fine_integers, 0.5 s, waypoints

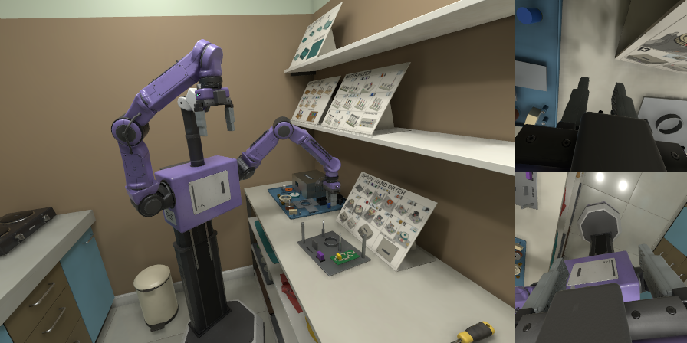R 351 -74 598, 0 0 -100, 0 -100 0, 94. L 391 574 107, 0 -1 -100, 88 -48 0, 32. Base. Camera 975 -497 682, -70 65 -30, 70 71 -8
35133,-7394,59787,-31384,-39,-75,9400,39103,57356,10730,26979,15980,-6,3232,0,0,0

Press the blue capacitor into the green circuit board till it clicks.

35102,-7366,59793,-31368,-42,-93,9400,31762,68196,9870,27298,15565,12,3232,0,-2,2
